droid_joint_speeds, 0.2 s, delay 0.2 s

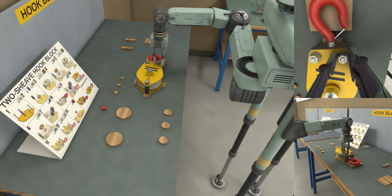R joints 91 107 -83 102 -72 93 104, 612 -298 928, 0 0 -100, -100 2 0, 27. Torso joints 619. Base. Camera 483 713 1603, 14 -72 -68, -98 -18 0

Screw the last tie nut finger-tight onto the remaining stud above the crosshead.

[-0.02, -0.15, 0.12, 0.00, -0.12, 0.15, -1.94, 0.78, 0.000, 0.000, 0.000, 0.00]
